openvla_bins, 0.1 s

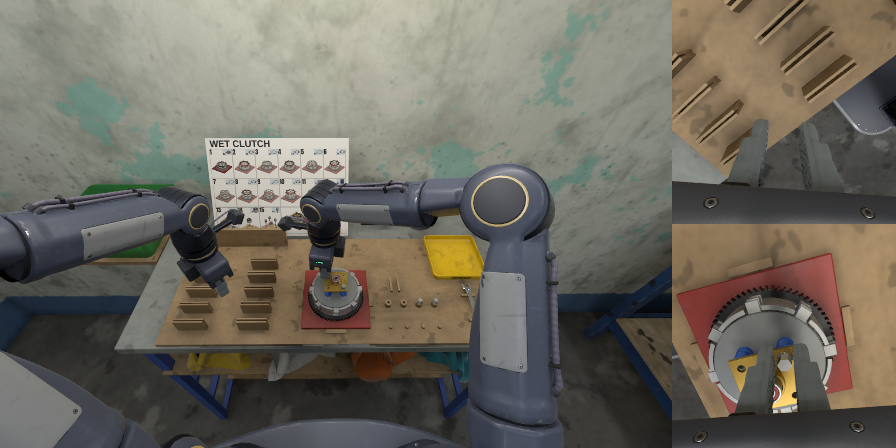R -26 113 738, 0 69 72, 16 -71 68, 14. L -252 133 648, 0 70 72, 71 51 -49, 24. Base. Camera 722, 0 -70 -72

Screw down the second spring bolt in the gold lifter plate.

127 129 128 128 109 108 0 128 128 128 128 128 128 55 128 128 128
